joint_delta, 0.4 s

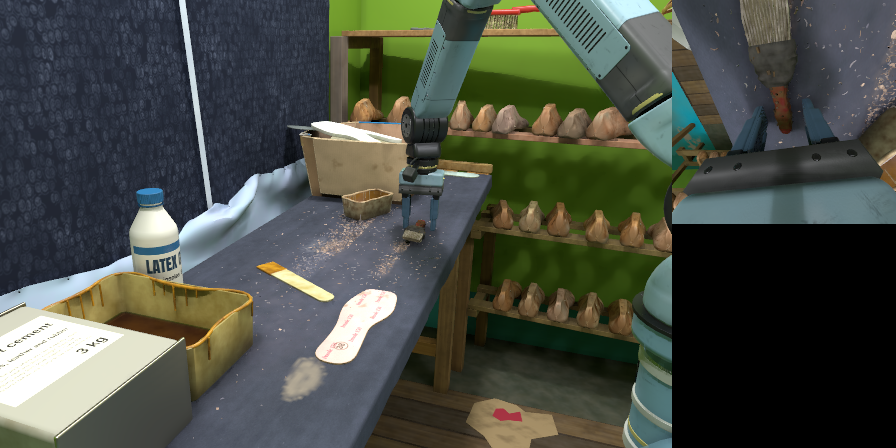R joints -18 39 -16 108 18 35 30, 778 64 14, -1 0 -100, 63 78 -1, 50. Camera -236 721 403, 87 -38 -31, -40 -91 0

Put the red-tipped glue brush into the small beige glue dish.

R503504504502503492497460
